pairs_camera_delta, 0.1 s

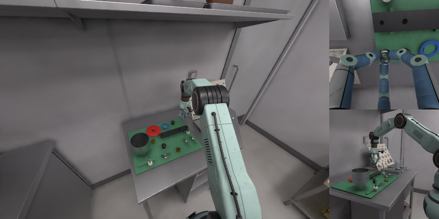R 145 50 862, 0 80 60, -98 -11 15, 18, tips 0 -16 146, 16 9 146, -14 8 146. Base. Camera 665, 0 -80 -60

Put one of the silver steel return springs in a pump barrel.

position x=+26 y=-14 z=-15 rotation rx=+0.0 ry=+1.8 rz=+1.3 grip=-15 thumb thumb_x=+0 thumb_y=+10 thumb_z=-5 index index_x=-14 index_y=-8 index_z=-7 middle middle_x=+12 middle_y=-6 middle_z=-6 | base forward=+0 left=+0 turn_left=+0.0
